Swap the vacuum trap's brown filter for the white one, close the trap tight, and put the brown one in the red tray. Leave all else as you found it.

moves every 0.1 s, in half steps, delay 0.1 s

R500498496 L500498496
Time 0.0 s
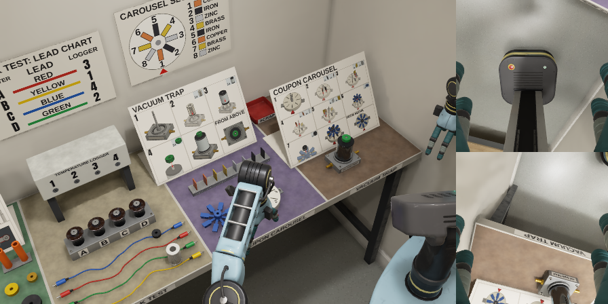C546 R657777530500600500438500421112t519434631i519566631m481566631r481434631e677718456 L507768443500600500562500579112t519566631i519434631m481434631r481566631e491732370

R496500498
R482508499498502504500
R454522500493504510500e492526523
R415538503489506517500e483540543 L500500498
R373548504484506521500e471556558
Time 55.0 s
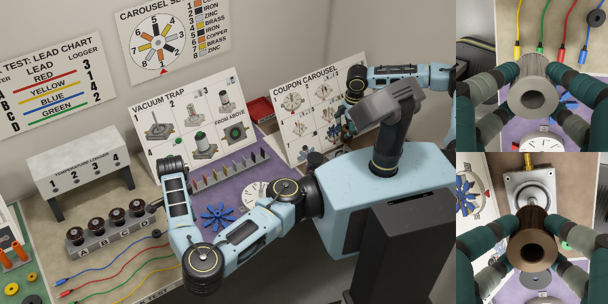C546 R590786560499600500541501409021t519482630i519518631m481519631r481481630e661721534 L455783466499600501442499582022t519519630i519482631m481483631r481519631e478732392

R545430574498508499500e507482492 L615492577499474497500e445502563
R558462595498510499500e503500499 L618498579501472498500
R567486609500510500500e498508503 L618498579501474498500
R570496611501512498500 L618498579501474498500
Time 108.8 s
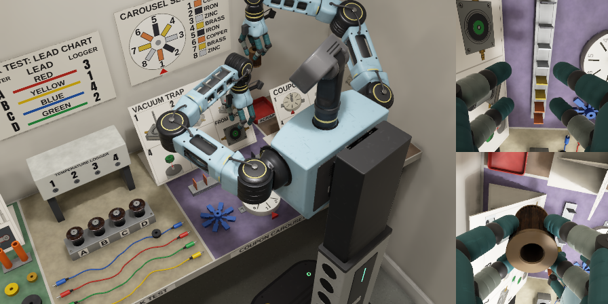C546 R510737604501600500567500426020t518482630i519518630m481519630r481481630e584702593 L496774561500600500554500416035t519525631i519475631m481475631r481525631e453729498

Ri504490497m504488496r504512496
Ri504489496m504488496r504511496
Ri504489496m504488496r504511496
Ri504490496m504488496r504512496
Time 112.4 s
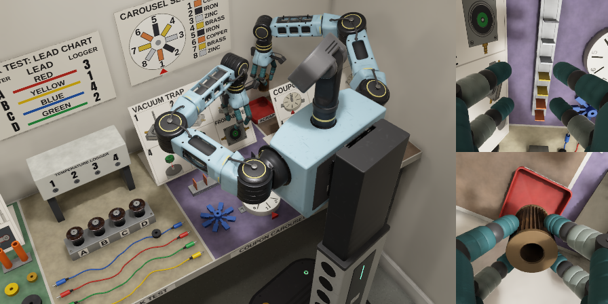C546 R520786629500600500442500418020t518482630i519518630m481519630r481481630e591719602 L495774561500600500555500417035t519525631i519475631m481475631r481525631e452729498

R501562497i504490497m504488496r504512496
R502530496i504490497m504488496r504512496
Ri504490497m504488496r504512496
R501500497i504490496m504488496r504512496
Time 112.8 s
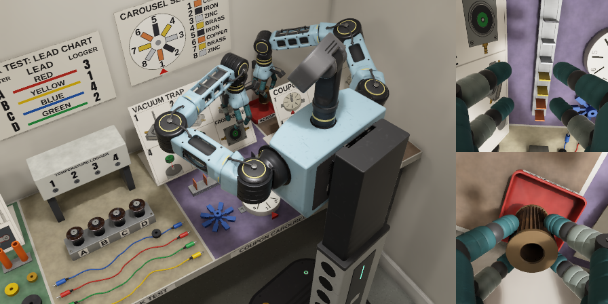C546 R520800629500600499440500420020t518482630i519518630m481519630r481481630e590725603 L495774561500600500555500417035t519525631i519475631m481475631r481525631e452729498

Ri504490496m504488496r504512496
Ri504490497m504488496r504512496
R499512496503500501500i504490497m504488496r504512496
R502534492i504490497m504488496r504512496
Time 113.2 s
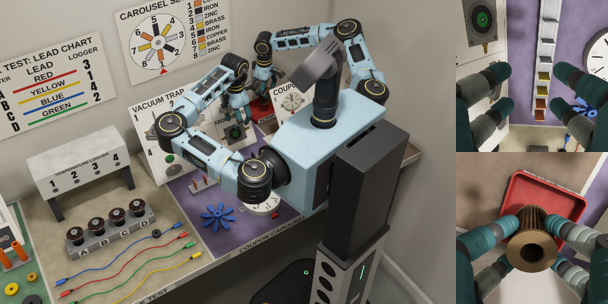C546 R520800629500600499440500420020t518482630i519518630m481519630r481481630e590725603 L495774561500600500555500417035t519525631i519475631m481475631r481525631e452729498

R502556492i504490497m504488496r504512496
R502566492i504490497m504488496r504512496e484524501
R499562496i504490497m504488496r504512496
R501548497i504490497m504488496r504512496
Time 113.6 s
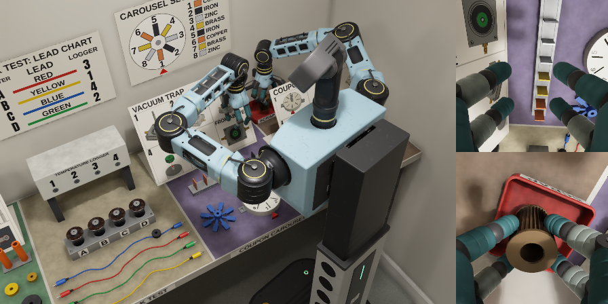C546 R521810628500600500440500420020t518482630i519518630m481519630r481481630e589728603 L495774561500600500555500417035t519525631i519475631m481475631r481525631e452729498

R501530497i504490496m504488496r504512496
Ri504490496m504488496r504512496
Ri504490497m504488496r504512496
Ri504490497m504488496r504512496
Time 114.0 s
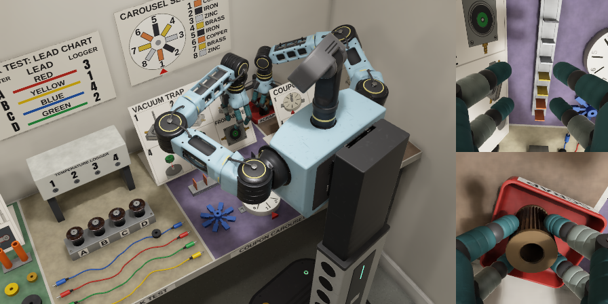C546 R521815628500600500440500420020t518482630i519518630m481519630r481481630e588731603 L495774560500600500555500417035t519525631i519475631m481475631r481525631e452729498

Ri504490497m504488496r504512496
Ri503490497m503489496r503511496
Rt500503499i502495498m502495498r502505498
Rt500499500i500501500m500501500r500499500
R501502497t500498500i500502500m500502500r500498500
Rt500496500i500504500m500504500r500496500
Rt500488500i500513500m500512500r500488500
Rt500484500i500518500m500517500r500484500
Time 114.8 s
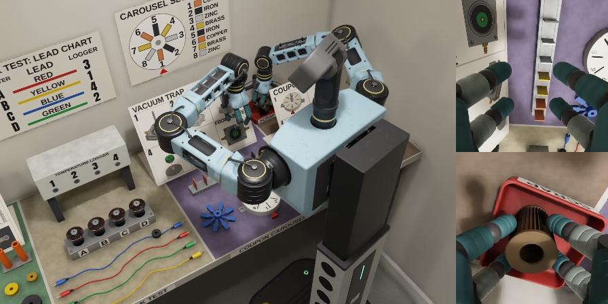C546 R521815628500600500440500420026t519479630i519521630m481521630r481478630e588731603 L495774560500600500555500417035t519525631i519475631m481475631r481525631e452729498

Rt500489500i500512500m500512500r500489500
Rm500505500
Rt500500501r500499501
Rt500500501
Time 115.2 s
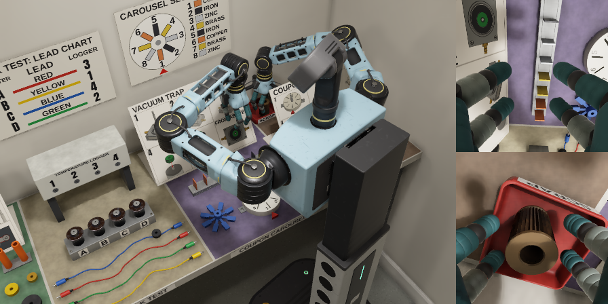C546 R521815628500600500440500420054t519465631i519535631m481535631r481465631e588731603 L495774561500600500555500417035t519525631i519475631m481475631r481525631e452729498

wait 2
R501484497
R501464497
R501434497
R499406496e511464498
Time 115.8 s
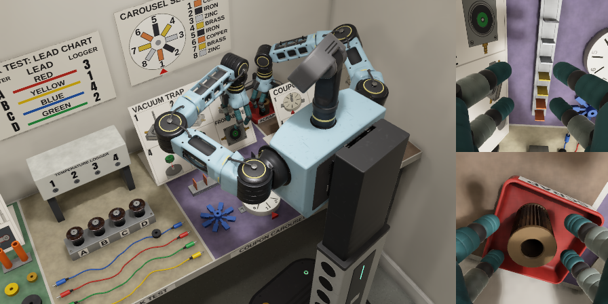C546 R521812628500600501440500420054t519465631i519535631m481535631r481465631e588730603 L495774561500600500555500417035t519525631i519475631m481475631r481525631e452729498

R501388497e511454495
R501382497e510454493
R499392498e504458492
R499414498
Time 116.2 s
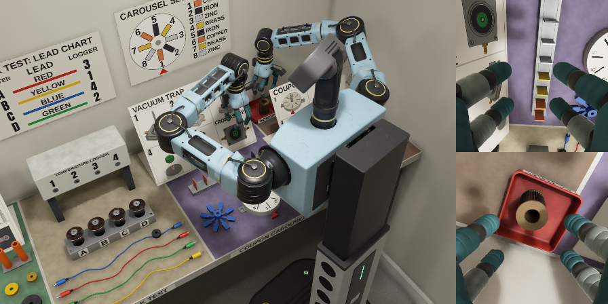C546 R521793628499600501440500420054t519465631i519535631m481535631r481465631e592723603 L495774560500600500555500417035t519525631i519475631m481475631r481525631e452729498

R501444497
R501472497
R501488497
hold
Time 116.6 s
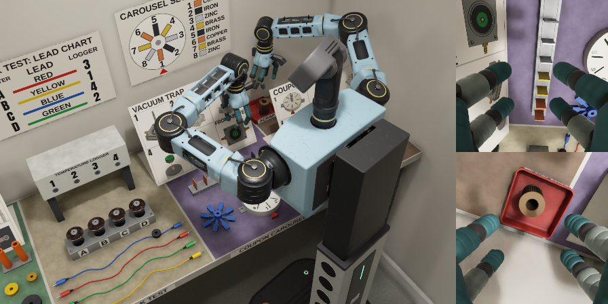C546 R521784628500600501440500420054t519465631i519535631m481535631r481465631e593719602 L495774561500600500555500417035t519525631i519475631m481475631r481525631e452729498

hold
hold
hold
hold
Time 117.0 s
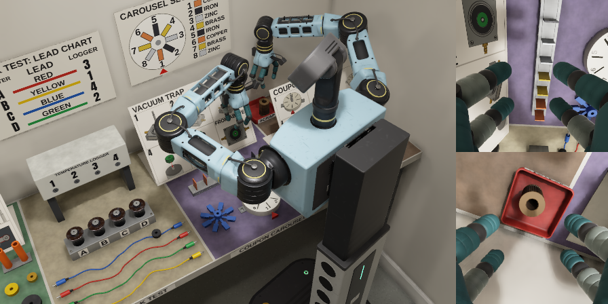C546 R521784628500600500440500420054t519465631i519535631m481535631r481465631e592718602 L495774561500600500555500417035t519525631i519475631m481475631r481525631e452729498

hold
hold
hold
hold
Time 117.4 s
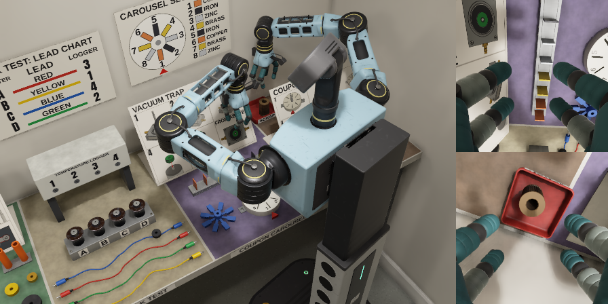C546 R521784628500600500440500420054t519465631i519535631m481535631r481465631e592718602 L495774561500600500555500417035t519525631i519475631m481475631r481525631e452729498

done
